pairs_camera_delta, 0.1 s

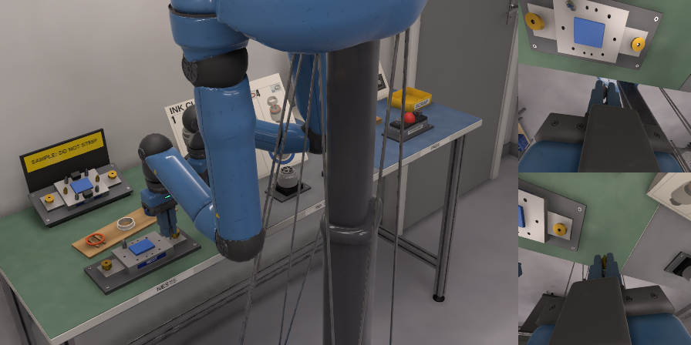R -144 59 1624, 5 87 50, 36 -48 80, 10. L -224 141 1491, 6 87 50, 78 -35 52, 10. Base. Camera 968, -5 -87 -50

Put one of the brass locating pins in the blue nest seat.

R: position x=+1 y=+0 z=+0 rotation rx=-0.1 ry=+0.0 rz=+0.0 grip=-10 | L: position x=-34 y=-14 z=+30 rotation rx=+0.1 ry=-0.1 rz=+0.2 grip=-10 | base forward=+0 left=+0 turn_left=+0.0
